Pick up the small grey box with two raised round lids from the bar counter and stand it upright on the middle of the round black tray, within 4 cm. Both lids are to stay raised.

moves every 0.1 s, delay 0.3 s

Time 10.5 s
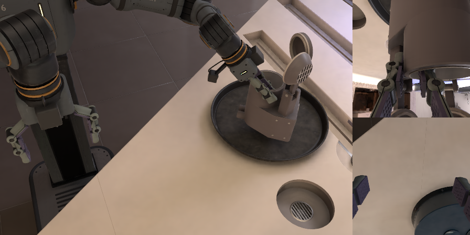C546 R447630358500600500593500537106e391600412 L559665434565576494507502600016e511649513

L502515510
L498512506
L497508504
L497505503
L497502503
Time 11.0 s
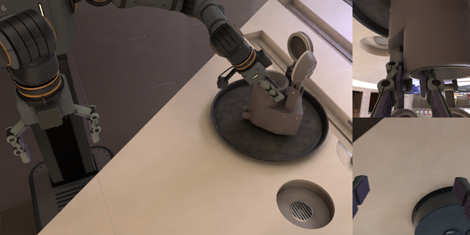C546 R447630358500600500593500537106e391600412 L565673441565576504491502600016e511646517

L497499503501499498500
hold
hold
hold
L497496502
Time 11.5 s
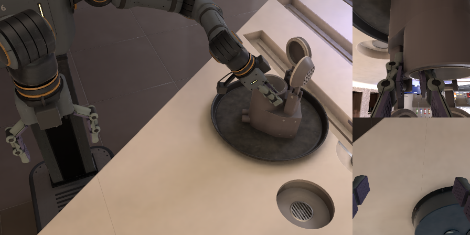C546 R447630358500600500593500537106e391600412 L565677442565575505491501600016e511648517

hold
hold
hold
hold
L497496502
hold
